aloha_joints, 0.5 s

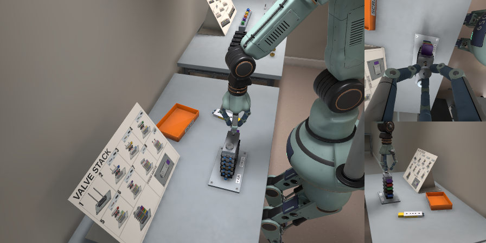R joints -24 -1 132 -4 42 -132, 286 130 214, 0 0 -100, -93 36 1, 22, tips 0 -19 146, 17 9 146, -16 9 146. Torso joints 282. Base. Camera 208 827 887, 27 -68 -68, -95 -31 -6
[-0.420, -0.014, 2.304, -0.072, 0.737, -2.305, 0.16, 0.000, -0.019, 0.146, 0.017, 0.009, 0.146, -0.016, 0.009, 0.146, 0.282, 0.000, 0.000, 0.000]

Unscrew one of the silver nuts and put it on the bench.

[-0.496, 0.110, 2.142, -0.082, 0.782, -1.679, 0.05, 0.000, -0.009, 0.142, 0.003, 0.002, 0.139, -0.002, 0.002, 0.139, 0.282, 0.000, 0.000, 0.000]
